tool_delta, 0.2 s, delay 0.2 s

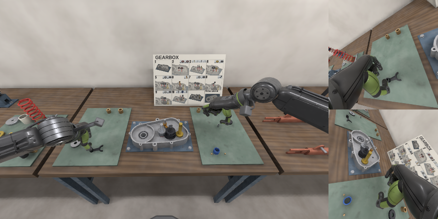R 216 424 386, 0 100 0, -77 0 64, 30, tips 15 16 107, 16 78 107, 6 43 74, -10 40 66, -21 39 59. L -313 482 313, 1 100 -3, 40 -3 -92, 17, tips 17 -25 106, 17 -70 107, 6 -44 75, -10 -40 66, -21 -39 60. Base. Head 0 43. Camera 543, 0 68 73, 100 0 0

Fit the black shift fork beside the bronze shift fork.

R501500500500500500501t500500500i500500500m500500500r500500500l500500500 L482500527499501479501t501500500i500500500m500500500r500500500l500500500 B500500500 E501500
